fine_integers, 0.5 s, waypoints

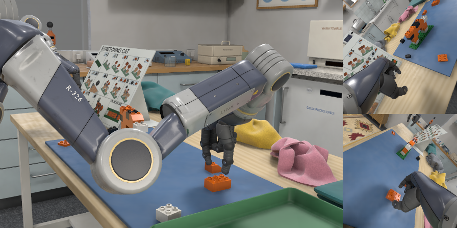R 519 -217 66, 0 0 -100, 2 100 0, 26, tips 14 18 125, 15 75 125, 6 43 74, -10 41 66, -21 39 60. L 378 390 123, 0 0 -100, -86 51 -1, 25, tips 15 -19 124, 15 -75 125, 6 -44 74, -10 -40 66, -21 -39 59. Base. Camera 44 -829 338, 50 84 -22, 86 -51 2
51857,-21729,6569,-240,-31405,60,2566,1448,1840,12487,1495,7487,12548,614,4327,7418,-974,4067,6590,-2139,3948,5966,37755,38996,12263,-15613,27244,-92,2540,1504,-1876,12439,1537,-7474,12501,597,-4357,7397,-996,-4048,6602,-2136,-3902,5922,0,0,0

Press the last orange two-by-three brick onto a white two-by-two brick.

51967,-21546,5016,-263,-31425,78,2561,1469,1845,12484,1422,7429,12579,609,4328,7430,-973,4066,6599,-2124,3951,5975,37756,39011,12247,-15617,27248,-100,2534,1562,-1873,12439,1532,-7462,12498,583,-4384,7384,-997,-4034,6574,-2116,-3905,5932,12,2,1
